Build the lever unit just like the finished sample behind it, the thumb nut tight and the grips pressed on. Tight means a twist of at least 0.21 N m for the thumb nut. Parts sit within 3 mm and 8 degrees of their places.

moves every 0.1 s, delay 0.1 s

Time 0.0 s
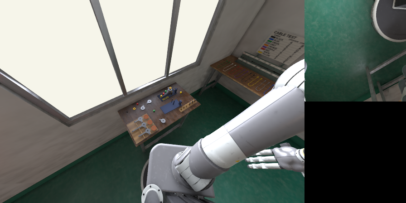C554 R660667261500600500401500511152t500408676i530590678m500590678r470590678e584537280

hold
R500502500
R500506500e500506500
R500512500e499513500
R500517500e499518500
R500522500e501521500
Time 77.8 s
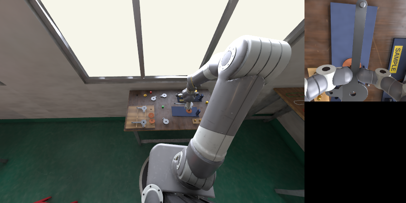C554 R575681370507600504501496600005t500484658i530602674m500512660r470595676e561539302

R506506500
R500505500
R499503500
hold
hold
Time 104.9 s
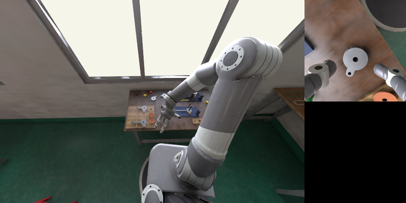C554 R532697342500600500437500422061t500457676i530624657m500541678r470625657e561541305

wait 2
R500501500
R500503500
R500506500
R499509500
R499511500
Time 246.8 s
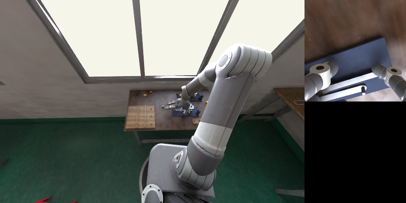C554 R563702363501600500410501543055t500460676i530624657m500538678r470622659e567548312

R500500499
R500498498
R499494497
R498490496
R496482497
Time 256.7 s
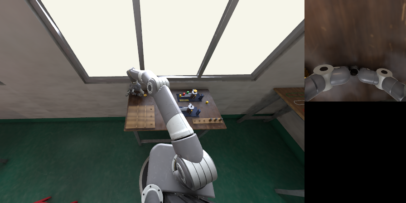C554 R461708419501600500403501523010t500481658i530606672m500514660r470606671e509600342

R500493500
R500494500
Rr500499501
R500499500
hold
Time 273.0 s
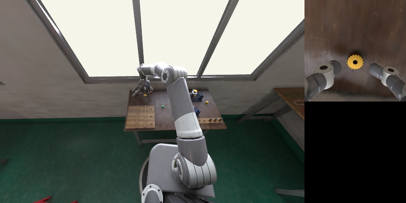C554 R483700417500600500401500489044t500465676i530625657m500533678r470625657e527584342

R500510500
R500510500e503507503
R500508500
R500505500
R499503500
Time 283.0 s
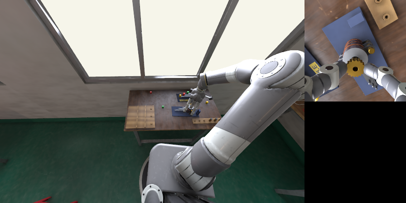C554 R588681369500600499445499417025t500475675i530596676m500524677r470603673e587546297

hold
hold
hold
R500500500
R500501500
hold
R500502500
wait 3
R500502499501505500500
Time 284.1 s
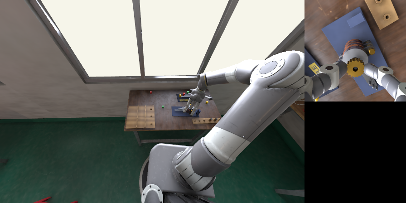C554 R588682369500600499445499417025t500475675i530596676m500524677r470603673e587546297

R500502499501511499500
R500502499500521499500
R501502500500530500500
R501502500500538500500
R501502500500543500500
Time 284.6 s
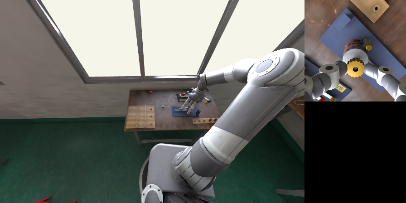C554 R588682369500600500414500450025t500475675i530596676m500524677r470603673e583545299

R501502500500545500500
R501502500500545500500
R501502500500545500500
R501502499500545500500
R501502499500546500500
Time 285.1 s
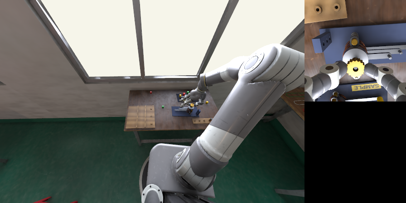C554 R588682369500600500405500532025t500475675i530596676m500524677r470603673e576543301

R500502500500546499500
R500502500500545499500
R501502499500545500500
R501502499500545500500
R500502500500545500500
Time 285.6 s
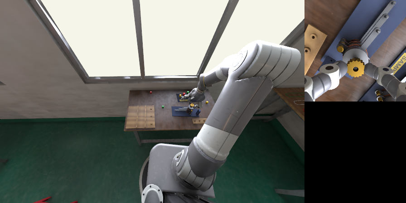C554 R588682369500600500464500593025t500475675i530596676m500524677r470603673e568542303

R500502500500545500500
R500502499500545500500
R500502499500545500500e491501505
R500502499500545500500
R501502499500545500500
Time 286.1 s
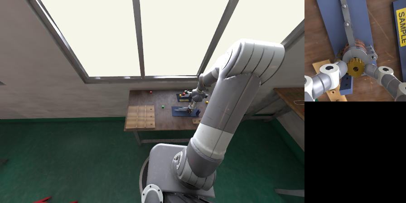C554 R588682369500600500547500588025t500475675i530596676m500524677r470603673e562541306

R500502499500546500500
R500502499500546500500
R500502499500545501500
R500502499499545501500
R500502500499545500500
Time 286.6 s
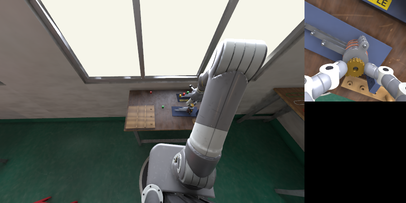C554 R588682369499600500598501522025t500475675i530596676m500524677r470603673e555542309

R500502500500545500500
R500502500500545500500
R500502500500545500500
R500502500500545500500
R500502500500546500500
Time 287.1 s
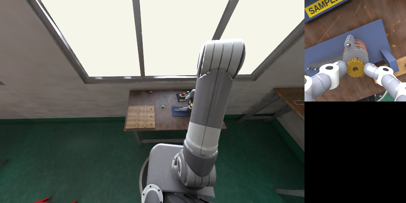C554 R588682370500600501580501440025t500475675i530596676m500524677r470603673e546544312

R500502500500546500500
R500502500500545500500
R500502500500544500500
R500502500500540500500
R500502500500534500500
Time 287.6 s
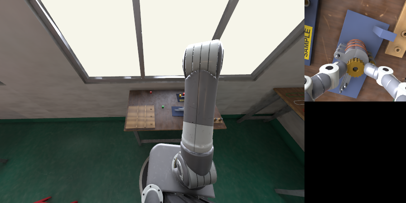C554 R588682370500600501510501400025t500475675i530596676m500524677r470603673e537547316

R500502500500525500500
R500502500500515500500
R500502500500507500500
hold
hold
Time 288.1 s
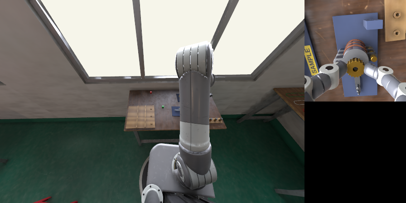C554 R588682370500600501483501401025t500475675i530596676m500524677r470603673e534549318

Rt500509497i500499500m500484495r500504498
Rt500503499m500494499r500501499
Rt500499500i500501500m500501500r500499500
Rt500498500i500501500m500502500r500499501
R500502500t500497500m500503500r500496502
Rt500496500m500504500
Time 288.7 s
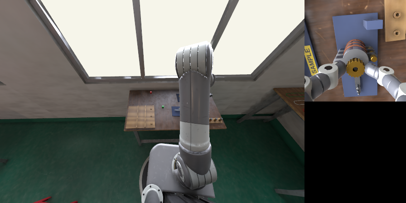C554 R588683369500600501483501401030t500473675i530596676m500526677r470604673e534549318

Rt500493500i500514492m500506500r500511493
Rt500495500i500517490m500504500r500516489
Ri500519489r500515490
Ri500515489r500511492
R500500500500499500500i500512491m500501501r500509492
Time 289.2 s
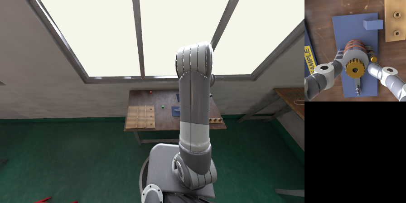C554 R588683369500600501483501401041t500467675i530614665m500531677r470617664e534549318

R500499500500493500500r500506495
R500498500500485500500i500504496
R500499499500472500500
R500500499500461500500i500502498r500503497
R500500500500454500500r500502498
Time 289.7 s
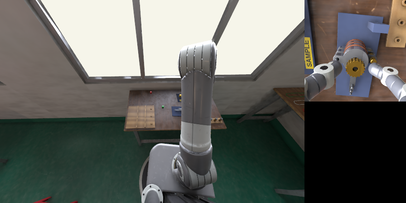C554 R588683369500600501516501401043t500466675i530620661m500532678r470623659e538546316

R500499500500452500500r500502498
R500499499500451500500r500504496
R500500499500451500500
R500500500500450500500
R500500500500450500500
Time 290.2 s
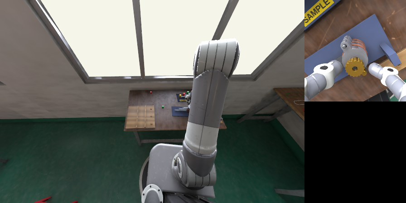C554 R588683369500600500589500455043t500466675i530623659m500532678r470622659e548543311

R500500500500451500500
R500500500500451500500
R501499500500451500500
R501499499500451500500
R500500500499451500500
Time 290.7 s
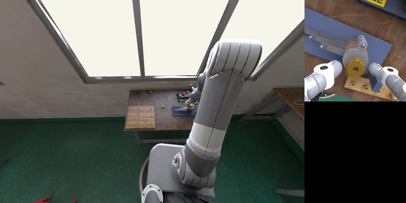C554 R588682369500600500588500548043t500466675i530623659m500532678r470622659e557542308

R500501500499451500500
R500501500500450501500
R501500499500450501500
R501499500500451500500
R500500501500451500500
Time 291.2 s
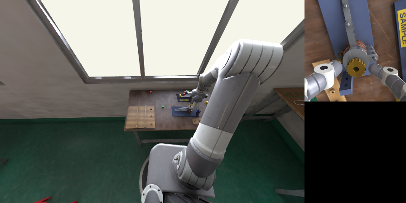C554 R588682369500600500511500599043t500466675i530623659m500532678r470622659e565542305

R500500500500451500500e518502493
R500500500500451500500
R500500500500451500500
R500500500500451500500
R500500500500451500500
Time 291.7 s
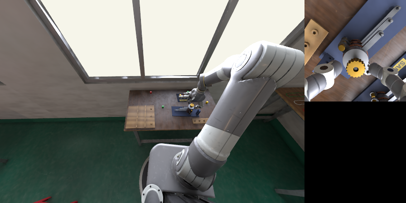C554 R588682369500600500425500566043t500466675i530623659m500532678r470622659e574542301

R500500500500451500500
R500500500500451500500
R500500500500451500500
R500500500500451500500
R500500501500451500500
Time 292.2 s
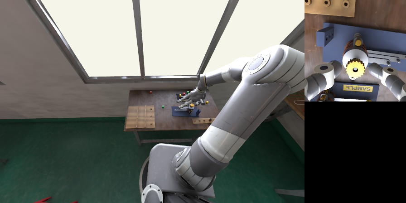C554 R588682369500600500403500477043t500466675i530623659m500532678r470622659e582544298

R500500501500453500500
R500500500500457500500
R500500500500468500500
R499500500500480500500
R499500500500491500500
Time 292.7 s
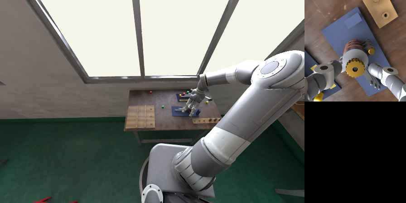C554 R588682369500600500446501416043t500466675i530623659m500532678r470622659e587546296

hold
R500500500500500500500
Rt500503501i500502498m500495500r500503498
Rt500507501m500493500
Rt500504499i500501499m500493498r500501499
Rt500503500i500502498m500497500r500501499
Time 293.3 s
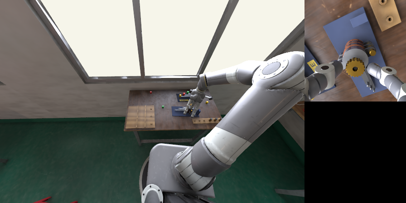C554 R588682369500600500451501413034t500470676i530622659m500527678r470624658e588546296

Rt500503500m500498500
Rt500506499i500501499m500492498r500498502
Rt500511497i500498502m500483495r500493506
Rt500514495i500494505m500478492
Ri500492506m500480492r500492506
Rt500514495i500492506m500479492r500492506
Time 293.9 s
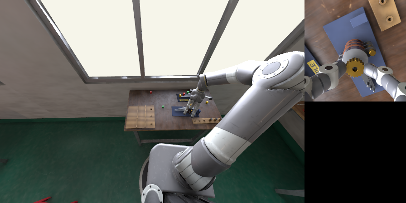C554 R588682369500600500451500413026t500474675i530615665m500523677r470617663e588546296

Ri500494504r500492506
Ri500498501r500492505
Rr500492505
R501500500500501500500i500502498r500493504
R501500500500505500500r500492504
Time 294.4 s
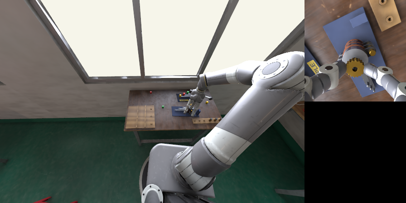C554 R588682369500600500450500413026t500474675i530604673m500523677r470605671e588546296

R500500500500511500500
R501500500500522500500r500494503
R501500500500532500500r500494503
R501500500500540500500
R501500499500546500500
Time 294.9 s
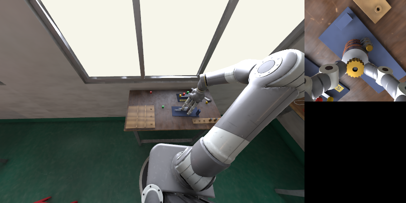C554 R588682369500600500415500447026t500474675i530602674m500523677r470596676e584545298

R501500499500549500500
R501500499500549500500
R501500499500548500500
R501500499499548500500
R501500499499548500500
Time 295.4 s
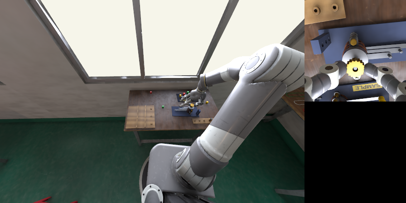C554 R588682369500600500407500536026t500475675i530602674m500523677r470595676e576543301

R500500499500548499500
R500499499500549499500
R500500499500549500500
R500500499500548500500
R500499499500548500500
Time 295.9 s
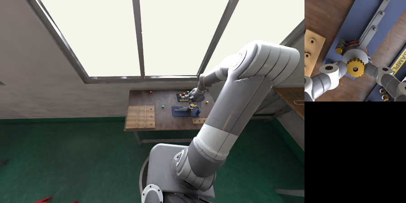C554 R588682369500600500475500597026t500475675i530602674m500523677r470595676e568542304

R500500499500548500500
R500500499500548500500
R500500499500548500500
R500500499500548500500
R500500499500548500500
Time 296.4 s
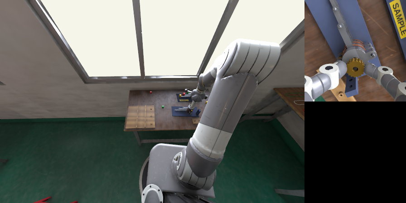C554 R588682369500600500563500578025t500475675i530602674m500523677r470595676e560542307

R500500499500548500500
R500500499500548500500
R500500499500548500500
R500500499500548500500
R500500500500548500500
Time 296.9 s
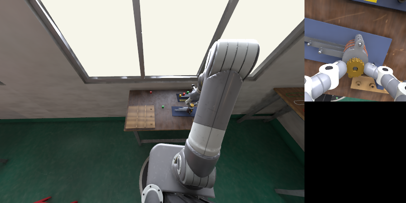C554 R588682369500600500600500496025t500474675i530602674m500523677r470595676e552543310

R500500500500549500500
R500500500500549500500
R500500500500548500500
R500500500500548500500
R500500500500548500500e486505506
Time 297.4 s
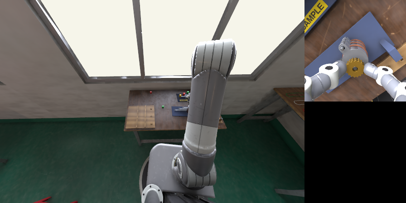C554 R588683369500600500556500417025t500474675i530602674m500523677r470595676e542545314

R500500500500548500500
R501500500500548500500
R501500500500548500500
R501500500500548500500
R501500500500547500500
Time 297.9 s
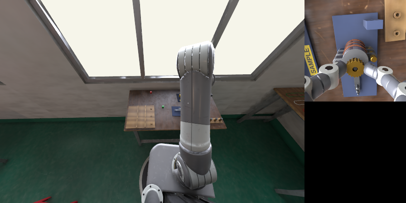C554 R588683369500600500466500406026t500474675i530602674m500523677r470595676e532550318

R501500500500543499500
R501500500500536499500
R501500500500525500500
R501500500500515500500
R501500500500507500500e493505503
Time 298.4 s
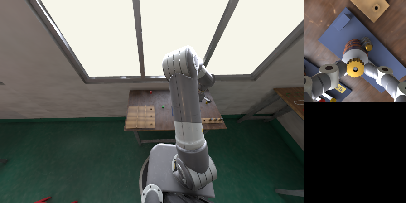C554 R588683369500600500419500441025t500475675i530602674m500523677r470595676e524555322

hold
hold
R501500499500502500500
R501500499500507500500e490507504
R501500499500513500500e480517509
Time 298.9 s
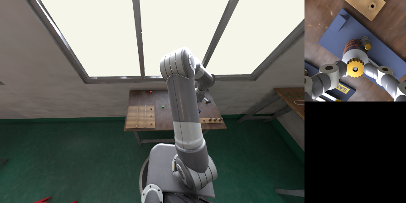C554 R588683369500600500415500447025t500475675i530602674m500523677r470595676e521557323

R501501499500519499500e473525512
R501501499500525499500e468534514
R501501499500528500500e467541516
R501501499500525500500e472541514
R501501499500520500500e474547514
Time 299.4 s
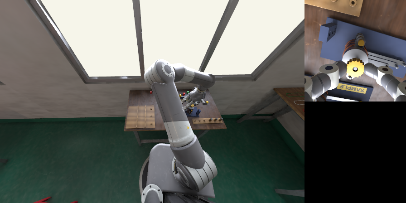C554 R588683369500600500401500490025t500475675i530602674m500523677r470595676e506575330

R501501499500515500500e476550513
R501501499499511500500e483543510
R501501499500507500500e491529506
Re496513502
hold
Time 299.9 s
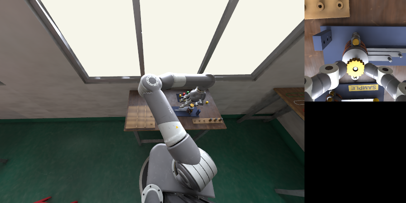C554 R588683369500600501400500509026t500475675i530602674m500524677r470595676e498593335

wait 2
Rt500507498i500503498m500488496
Rt500501500i500501500m500499500
Rt500499500m500501500
Rt500497500i500501499m500502500
Rt500496500m500503500
